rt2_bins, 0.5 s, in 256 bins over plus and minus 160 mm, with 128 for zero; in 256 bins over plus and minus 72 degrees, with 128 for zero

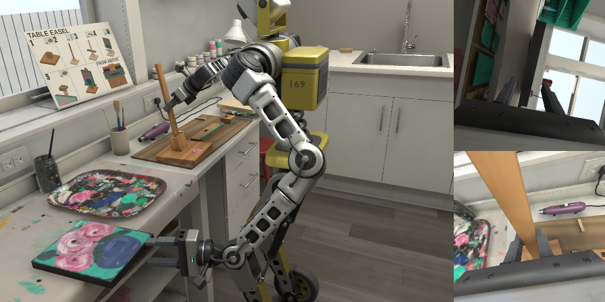R 464 -19 203, 77 7 -64, 9 -100 0, 27. L 170 544 13, 94 34 0, 0 0 100, 50. Base. Camera -344 1146 617, 40 -82 -40, -91 -42 -4

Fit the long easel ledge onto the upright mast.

0 122 127 133 128 128 128 147 128 128 128 128 128 128 138 128 128 128
